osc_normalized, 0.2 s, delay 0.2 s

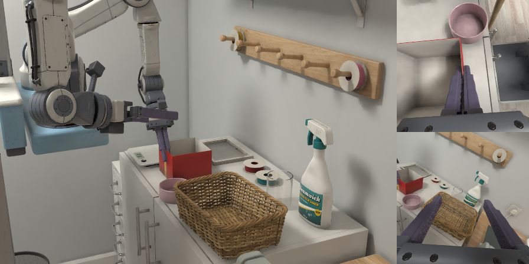R 443 -387 349, 90 34 -29, 41 -87 26, 80. L 608 37 74, 0 -53 -85, -100 0 0, 2. Camera 127 -1353 663, 37 87 -33, 92 -39 0

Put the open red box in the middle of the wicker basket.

[0.000, 0.000, 0.000, 0.000, 0.000, 0.000, -1.00, -0.003, -0.038, 0.224, 0.000, 0.000, 0.000, 1.00]
